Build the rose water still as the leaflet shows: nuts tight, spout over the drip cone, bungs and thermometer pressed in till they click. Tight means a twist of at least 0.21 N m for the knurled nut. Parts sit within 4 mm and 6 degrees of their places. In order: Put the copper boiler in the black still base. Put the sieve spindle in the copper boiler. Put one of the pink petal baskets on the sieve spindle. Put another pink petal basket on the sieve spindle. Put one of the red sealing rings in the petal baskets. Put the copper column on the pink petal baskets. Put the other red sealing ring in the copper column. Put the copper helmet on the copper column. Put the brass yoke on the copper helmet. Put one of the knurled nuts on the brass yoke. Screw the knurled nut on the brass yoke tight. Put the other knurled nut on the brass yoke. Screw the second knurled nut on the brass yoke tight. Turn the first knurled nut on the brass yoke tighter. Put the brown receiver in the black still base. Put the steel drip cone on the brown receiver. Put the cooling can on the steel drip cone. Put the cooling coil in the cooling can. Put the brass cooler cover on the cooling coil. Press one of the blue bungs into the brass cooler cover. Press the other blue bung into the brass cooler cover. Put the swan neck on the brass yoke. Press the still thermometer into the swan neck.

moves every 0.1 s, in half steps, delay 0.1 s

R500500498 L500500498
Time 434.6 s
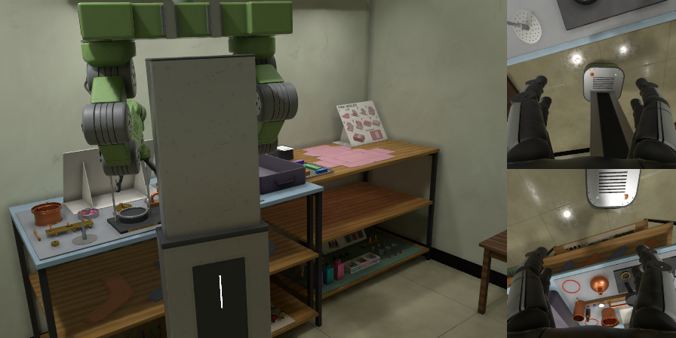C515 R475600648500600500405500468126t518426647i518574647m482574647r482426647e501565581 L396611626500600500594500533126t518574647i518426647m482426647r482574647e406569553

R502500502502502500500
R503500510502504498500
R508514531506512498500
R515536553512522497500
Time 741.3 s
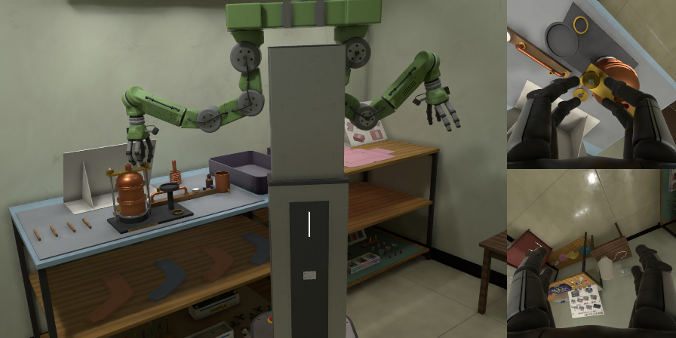C515 R684578690534594503491500600126t518426647i518574647m482574647r482426647e604568684 L383605689500600500477500403034t519525647i518475647m482475646r482525646e456565684

L505500480500384500500e504502494
L507500482500384500500e506500494
L511500485500384500500e508500494
L515500487500382500500e512504497
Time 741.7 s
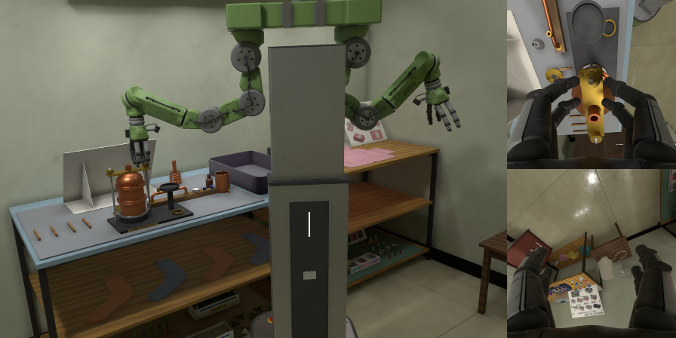C515 R684578690534594503491500600126t518426647i518574647m482574647r482426647e604568684 L383605686500600500557500418034t519525647i518475647m482475646r482525646e457565683

L515500491500382500500e512502497
L516502495500382500500e512504499
L518504499500382500500e514504499
L518506501500384500500e516510499
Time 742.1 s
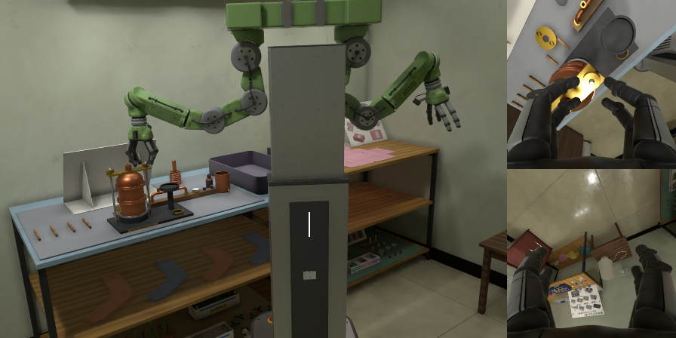C515 R684578690534594503491500600126t518426647i518574647m482574647r482426647e604568684 L386605684500600500599500487034t519525647i518475647m482475646r482525646e459566682

L518506501500388500500
L514506501500406500500
L510504503500430500500
L506502502500462500500
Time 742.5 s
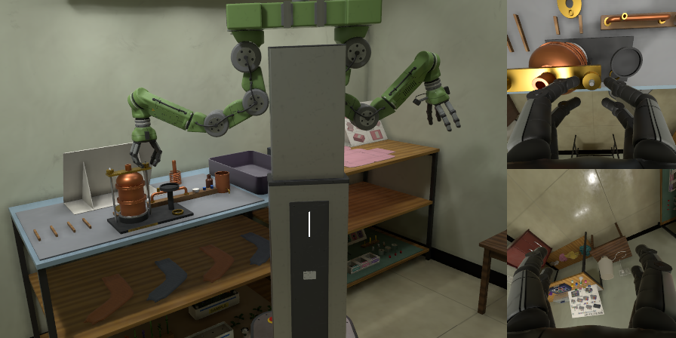C515 R684578690534594503491500600126t518426647i518574647m482574647r482426647e604568684 L389607684500600500583500556034t519525647i518475647m482475646r482525646e462569682

hold
hold
L500500500500500500500t500496500i500503500m500502500r500498500
L500502500t500494500i500505500m500504500r500495500
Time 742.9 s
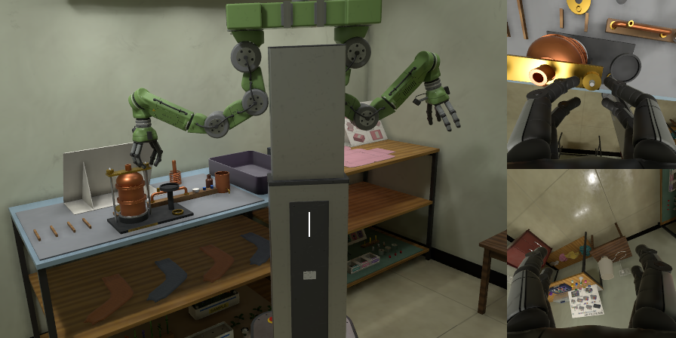C515 R684578690534594503491500600126t518426647i518574647m482574647r482426647e604568684 L390607684500600500576500565034t519525647i518475647m482475646r482525646e462570683

L502502502t500494500i500505500
L502500502502506500500t500494499i500505499m500504500r500495500
L498500500500526500500t500500499i500505500m500504500r500495500
L492500496500550500500i500501499m500504500
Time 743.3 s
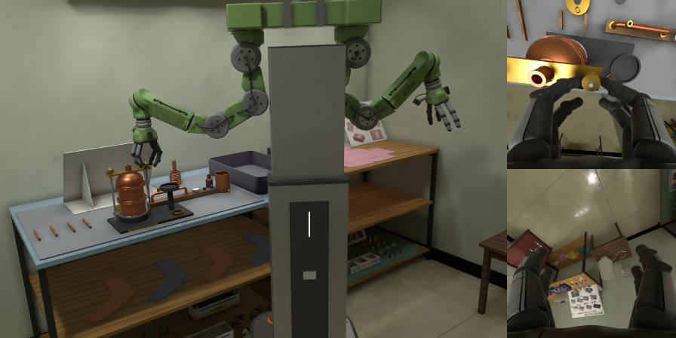C515 R684578690534594503491500600126t518426647i518574647m482574647r482426647e604568684 L390607685500600500578500563025t519519647i518478647m482479646r482520646e463570683

L488498495500582500500t500499500m500501500r500499500
L484498495500608500500t500489497i500514495m500511496r500488496
L484498497500620500500t500480492i500526488m500524489r500476488
Re500502500 L484498501500622500500t500474488i500535482m500531483r500469482e492470500
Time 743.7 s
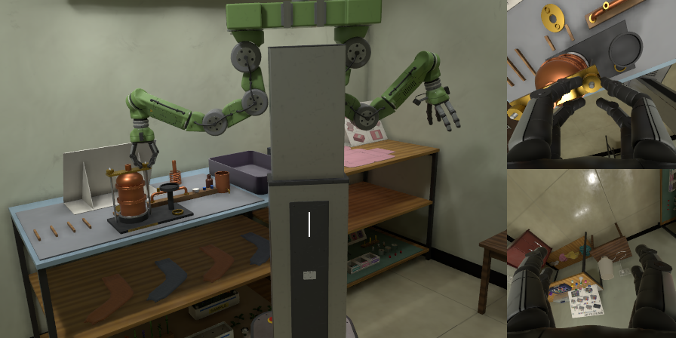C515 R684578690534594503491500600126t518426647i518574647m482574647r482426647e604568684 L387607684500600500600500505022t519518646i518481646m482486645r482512645e461568682

L484498505500622500500t500476489i500533484m500521489r500479488
L485496509500622500500t499478490i500531486m500516492r500484492
L487496511502622502500t499479491i500529487m500514493r500486493
L489498513502622502500t500480492i500527488m500513494r500488494
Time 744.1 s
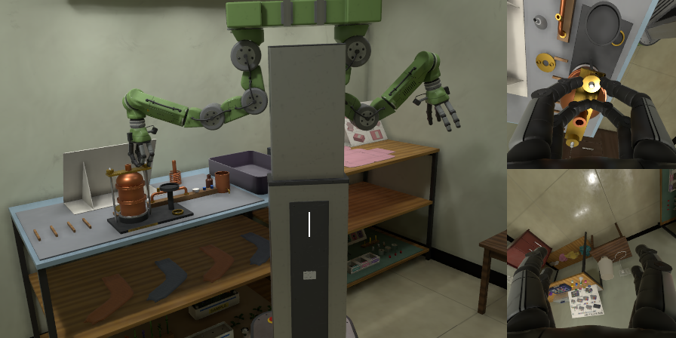C515 R684578690534594503491500600126t518426647i518574647m482574647r482426647e604568684 L384607685501600499568499427020t519517646i518481646m482494641r482504641e459562683

L493498516500622500500t500481492i500526489m500511495r500489495
L497500518500622500500t500483493i500524490m500510496r500491496
L501500518500622500500t500484494i500522491m500508497r500492497
L505500516500618500500t500485494i500521492m500507497r500493497
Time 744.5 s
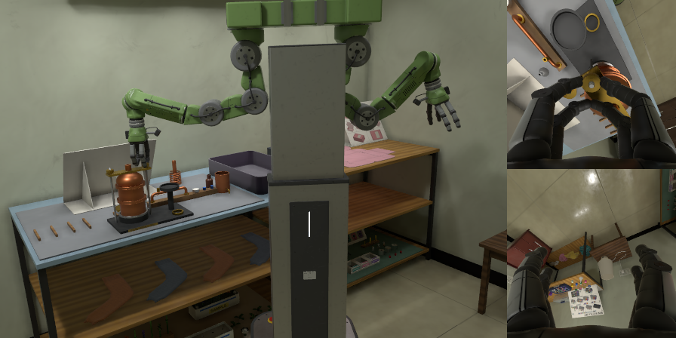C515 R684578690534594503491500600126t518426647i518574647m482574647r482426647e604568684 L383607689500600500488500401020t519518646i518481646m482494642r482505642e458558684

L505500512500598500500t500486495i500519493m500506498r500495498
L505500510500572500500t499487495i500518493m500504498r500496498
L504500504500540500500t499488496i500517494m500503499r500497499
L502500502t499489496i500516494m500502499r500498499
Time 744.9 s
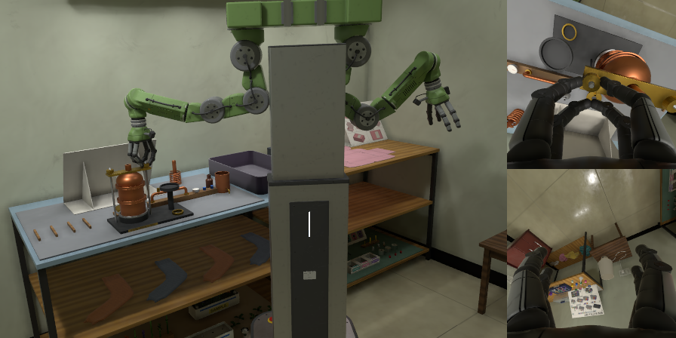C515 R685578690534594503491500600126t518426647i518574647m482574647r482426647e604568684 L384607691500600499432499427020t519518647i518481646m482493643r482505642e459556685

Li500515495r500499499
Lt500490496i500514495m500501499
Lt500488495i500517494m500504498r500496498
Lt500480492i500528488m500514493r500486493
Lt500475488i500535482m500521488r500479488
Lt500474488
Lt500474487i500536481m500521488r500479488
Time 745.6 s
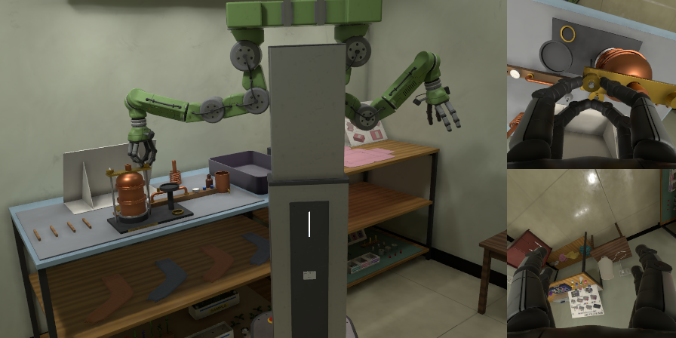C515 R684578690534594503491500600126t518426647i518574647m482574647r482426647e604568684 L384607691500600499430500428019t519517646i518481646m482494642r482504642e460556685

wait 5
L500500502500514500500
L502500504500528500500
L504500506500534500500
L504500506502536500500
